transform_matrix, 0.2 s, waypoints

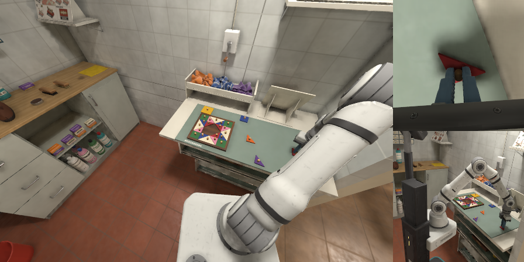R 423 -374 32, 0 0 -100, -62 -78 0, 10. Base. Camera 1 156 662, 64 5 -76, 8 -100 0
matrix: 0.784 -0.621 -0.001 0.423 -0.621 -0.784 0.000 -0.374 -0.001 0.000 -1.000 0.032; gripper: 0.010
base: 0.000 0.000 0.000

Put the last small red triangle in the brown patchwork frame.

matrix: 0.784 -0.621 -0.001 0.423 -0.621 -0.784 0.000 -0.374 -0.001 0.000 -1.000 0.050; gripper: 0.000
